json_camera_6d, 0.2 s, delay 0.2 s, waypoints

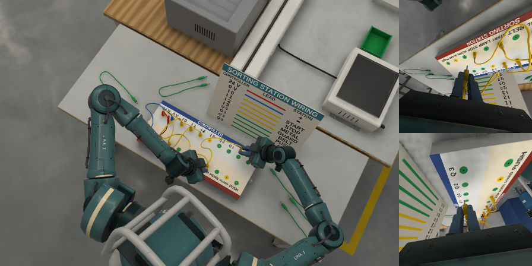R 172 70 1421, -59 -3 80, -41 87 -27, 10. L 14 130 1333, 41 13 90, -31 -91 27, 11. Base. Camera 1511, 1 -28 -96
{"right": {"position": [0.172, 0.070, 1.421], "rotation": [0.693, 0.489, 0.530, -0.409, 0.872, -0.269], "gripper": 0.010}, "left": {"position": [0.014, 0.130, 1.333], "rotation": [-0.854, 0.396, 0.336, -0.315, -0.909, 0.272], "gripper": 0.011}, "base": [0.000, 0.000, 0.000]}

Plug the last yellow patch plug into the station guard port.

{"right": {"position": [0.122, 0.054, 1.452], "rotation": [0.691, 0.490, 0.532, -0.414, 0.871, -0.264], "gripper": 0.000}, "left": {"position": [0.016, 0.129, 1.333], "rotation": [-0.850, 0.396, 0.347, -0.313, -0.910, 0.271], "gripper": 0.000}, "base": [0.000, 0.000, 0.000]}
